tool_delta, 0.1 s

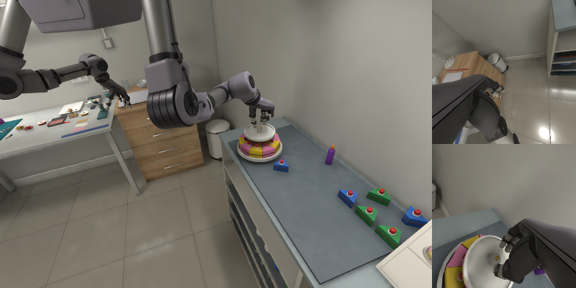R 132 446 746, 0 100 -1, 77 0 64, 32, tips 15 23 124, 23 70 125, 5 70 125, -11 40 66, -27 38 59. L -532 392 937, -19 94 -28, -48 -34 -81, 96, tips 15 12 123, 26 -105 124, 5 -106 125, -16 -106 122, -40 -102 103. Base. Camera 604, -6 58 81, 99 11 0

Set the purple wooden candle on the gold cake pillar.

R501500500500500499501t500500500i500500500m500499500r500501499l500500500 B500500500
